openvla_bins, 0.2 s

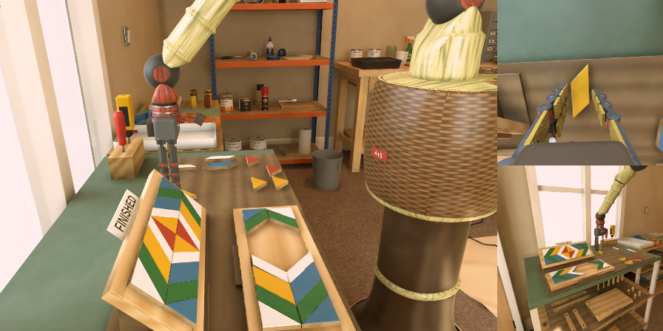R -196 43 961, 1 93 36, -9 -36 93, 43. Base. Camera 445, -1 -93 -37

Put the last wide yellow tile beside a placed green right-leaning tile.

128 131 129 128 128 128 84 128 128 128
